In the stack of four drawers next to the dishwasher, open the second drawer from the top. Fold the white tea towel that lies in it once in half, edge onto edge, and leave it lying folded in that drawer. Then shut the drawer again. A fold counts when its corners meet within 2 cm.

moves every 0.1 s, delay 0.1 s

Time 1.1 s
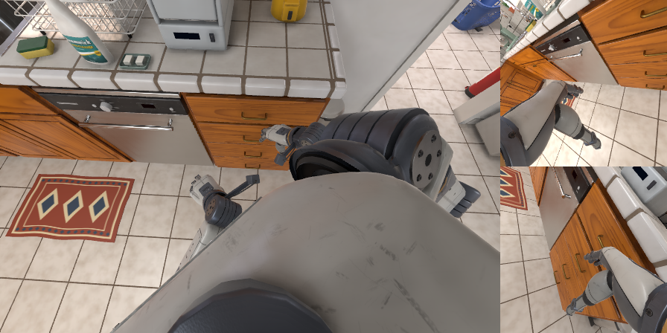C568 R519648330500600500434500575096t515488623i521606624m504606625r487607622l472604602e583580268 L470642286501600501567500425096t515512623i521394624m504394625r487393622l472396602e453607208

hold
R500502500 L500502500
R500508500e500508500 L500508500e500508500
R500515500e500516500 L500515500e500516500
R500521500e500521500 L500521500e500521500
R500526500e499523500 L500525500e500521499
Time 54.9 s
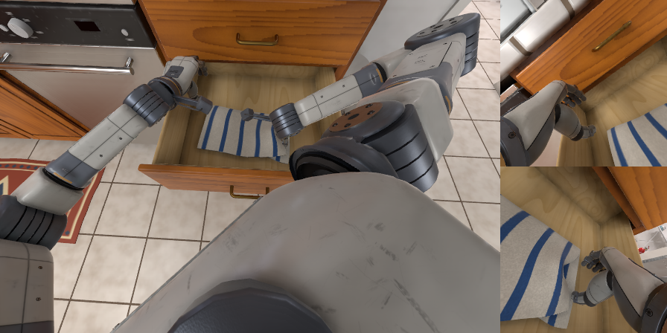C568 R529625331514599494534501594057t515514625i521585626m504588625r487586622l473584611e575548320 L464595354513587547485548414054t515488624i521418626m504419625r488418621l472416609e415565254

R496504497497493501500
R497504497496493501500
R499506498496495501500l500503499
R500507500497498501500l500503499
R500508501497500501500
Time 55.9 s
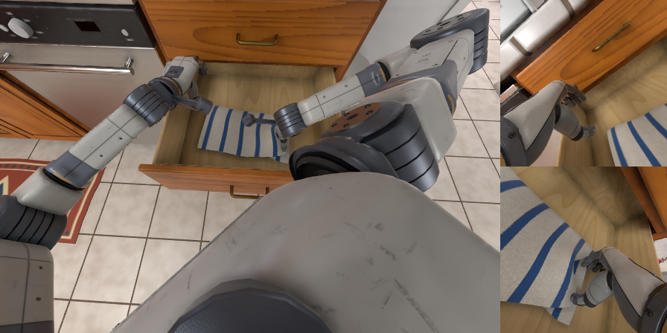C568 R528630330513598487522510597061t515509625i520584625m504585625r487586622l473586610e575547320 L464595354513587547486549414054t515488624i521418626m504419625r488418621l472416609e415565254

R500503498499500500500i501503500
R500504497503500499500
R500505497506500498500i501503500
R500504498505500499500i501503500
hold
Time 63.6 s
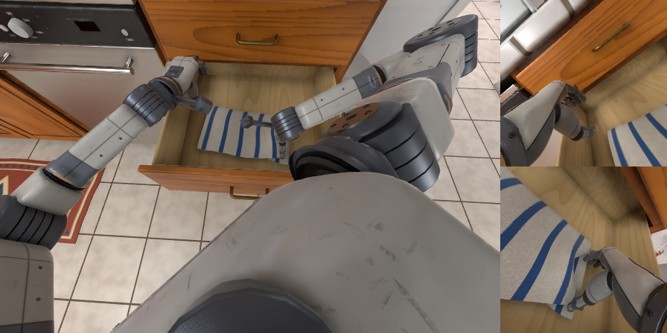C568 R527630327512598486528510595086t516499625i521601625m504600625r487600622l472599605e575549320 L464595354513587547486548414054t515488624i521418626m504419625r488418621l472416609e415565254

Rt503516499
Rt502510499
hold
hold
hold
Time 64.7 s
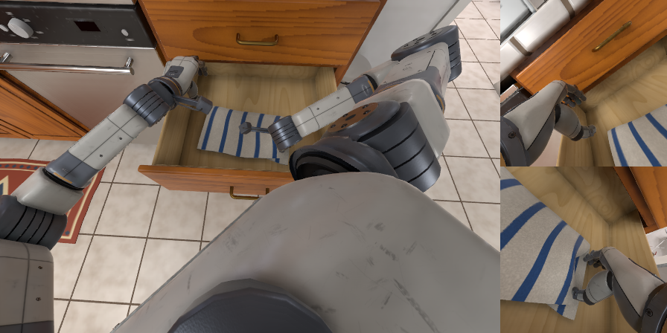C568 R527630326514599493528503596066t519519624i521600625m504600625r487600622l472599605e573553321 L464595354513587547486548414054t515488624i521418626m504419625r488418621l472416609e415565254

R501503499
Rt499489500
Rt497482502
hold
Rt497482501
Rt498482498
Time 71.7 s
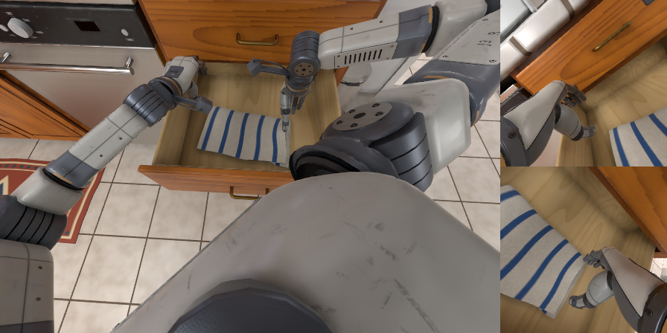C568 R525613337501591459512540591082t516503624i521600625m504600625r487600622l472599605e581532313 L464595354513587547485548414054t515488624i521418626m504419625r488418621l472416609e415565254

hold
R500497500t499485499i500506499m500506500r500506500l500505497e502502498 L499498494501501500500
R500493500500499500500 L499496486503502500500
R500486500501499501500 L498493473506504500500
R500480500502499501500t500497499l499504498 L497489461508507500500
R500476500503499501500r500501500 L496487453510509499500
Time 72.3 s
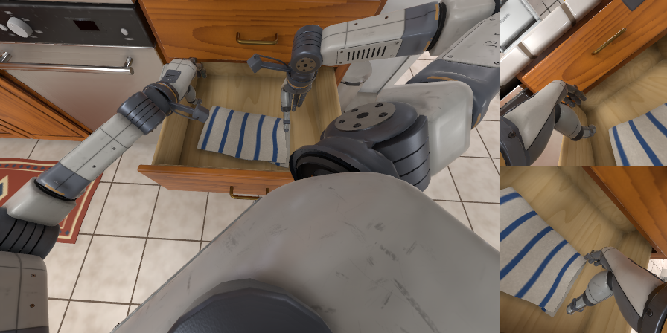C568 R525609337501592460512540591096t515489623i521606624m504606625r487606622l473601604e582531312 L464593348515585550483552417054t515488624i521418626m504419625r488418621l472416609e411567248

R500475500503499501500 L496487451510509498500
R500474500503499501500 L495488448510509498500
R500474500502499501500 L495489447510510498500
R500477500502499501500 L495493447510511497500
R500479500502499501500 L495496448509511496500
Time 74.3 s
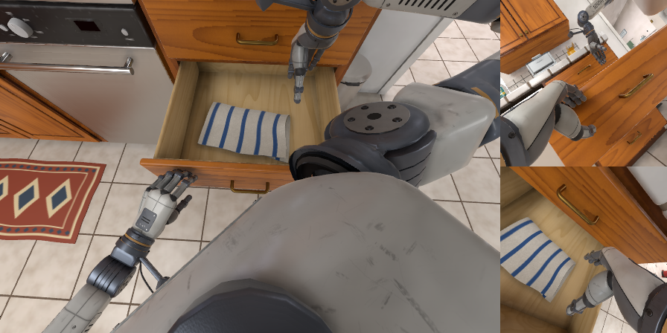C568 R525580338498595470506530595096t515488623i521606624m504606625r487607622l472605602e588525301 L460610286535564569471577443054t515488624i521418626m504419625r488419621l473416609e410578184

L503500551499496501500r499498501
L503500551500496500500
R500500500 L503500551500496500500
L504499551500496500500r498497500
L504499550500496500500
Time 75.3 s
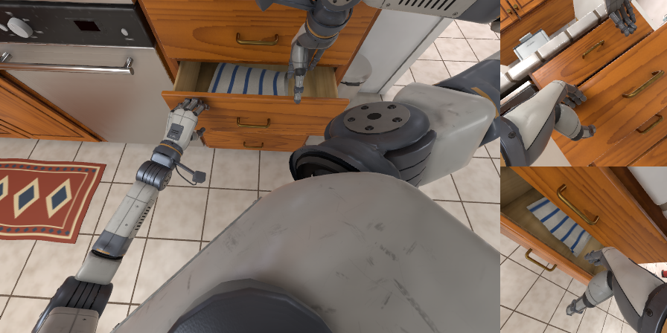C568 R525580338499595470506530595096t515488623i521606624m504606625r487607622l472605602e588525301 L463610339525565572479576439054t515488624i521418626m504419625r487419622l473416609e423594227

L504499547501496500500r500497500
L503499540500497500500
L502499530500497500500r500496500
L501500523
L501500519500498501500
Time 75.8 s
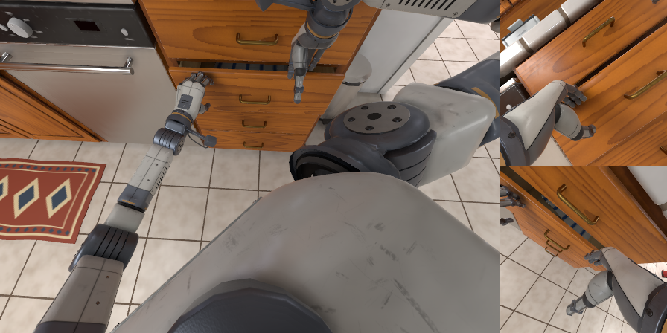C568 R525580338499595470506530595096t515488623i521606624m504606625r487607622l472605602e588525301 L465610361521565573483576438054t515488624i521418626m504419625r487418622l473416609e433589248

L501500516
L501500513500499500500r500497500
L500500507
hold
L500502503m499496501r499493500
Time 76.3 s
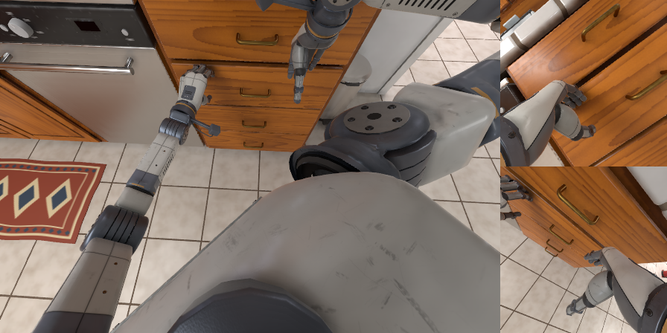C568 R525580338498595470506530595096t515488623i521606624m504606625r487607622l472605602e588525301 L466610369519564575484577438053t515488624i521419626m505422624r488421621l473416609e437586254

Lr499492501
Lm499495501r499491501
Lm499494502
Lr499490501
R499500501 Lm498494502r498490501
Lm498493502
Lr498489501
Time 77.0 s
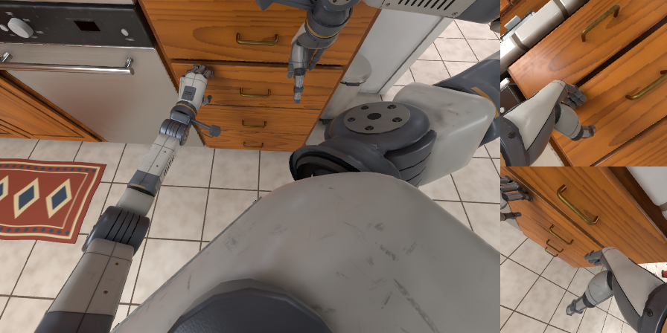C568 R525580338498595470506530595096t515488623i521606624m504606625r487607622l472605602e588525302 L466610369519563575484577439053t515488624i521419626m504421625r488421621l473416609e437586254

Lm498492501
Lr499488500
Lm498491501
Lr499488500
Lr499488500
Lm498491502r499488500
Lr499487501
Lm498490502
hold
hold
Lr499487500
Lm498490502
Lr498486500
Lm498489502
hold
hold
hold
hold
Lr499486500
Lm498488502
Lr499485500
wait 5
Lm498488501
Lm498487501
hold
Lr498485500
hold
hold
hold
hold
L500498498t500505500i500495500m498482501r498480499l500495500
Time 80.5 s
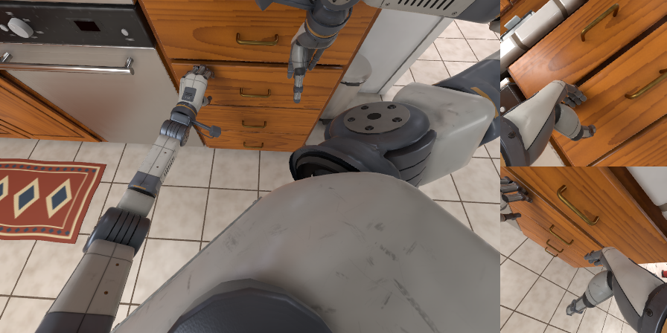C568 R525580338498595470506530595096t515488623i521606624m504606625r487607622l472605602e588525302 L466610368519564575484577439054t515488624i521419626m504419625r488418622l473416609e438586254

L499496488t500516500i500483500m498469499r498466495l500488497
L499491474t500522499i500480500m499460494r499463493l500485495
L499489462t500518498m500468492r500470491l500489495
L498491455i500492498m501495498r501496500
L498491456m502513504r501512506l499494497
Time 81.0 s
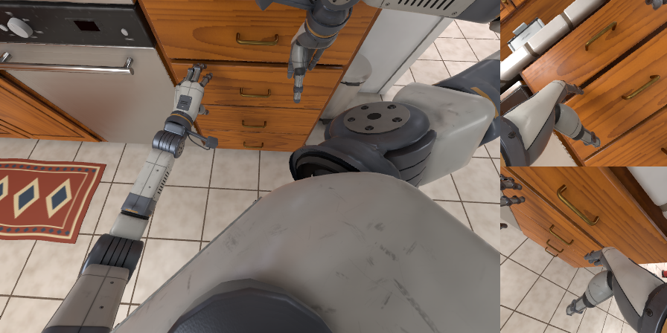C568 R525580338498595470506530595096t515488623i521606624m504606625r487607622l472605602e588525301 L465607355519564574484577438096t515511623i521397625m502375620r486376614l473400605e434593242

L498493466m501516505r501515507l499496498
L499496478m501510503r501510503
L500498488
Lm500502500
hold
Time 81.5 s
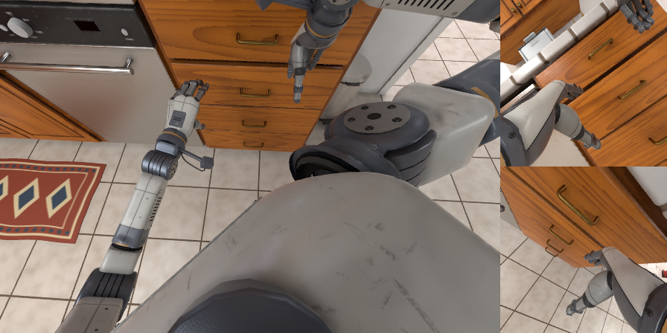C568 R525580338498595470506530595096t515488623i521606624m504606625r487607622l472605602e588525301 L464604342519564574484576438096t515512623i521394624m504393626r488393621l472396602e431598228

hold
hold
hold
hold
hold
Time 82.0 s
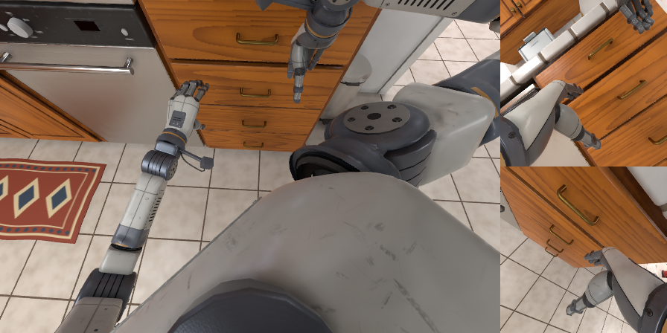C568 R525580338498595470506530595096t515488623i521606624m504606625r487607622l472605602e588525301 L464604342519565574484576437096t515512623i521394624m504394625r488393621l472396602e431598227

hold
hold
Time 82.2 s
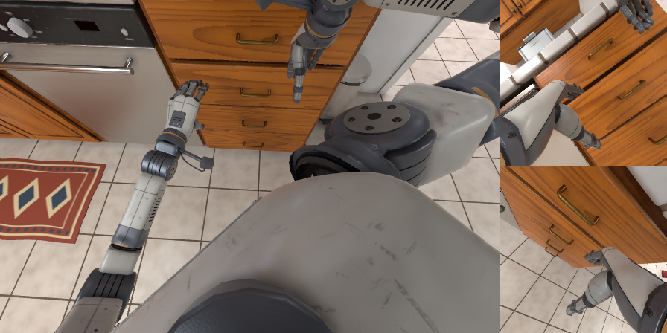C568 R525580338498595470506530595096t515488623i521606624m504606625r487607622l472605602e588525301 L464604342519565574484576437096t515512623i521394624m504394625r488393621l472396602e431598227

hold
hold
hold
hold
hold
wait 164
done
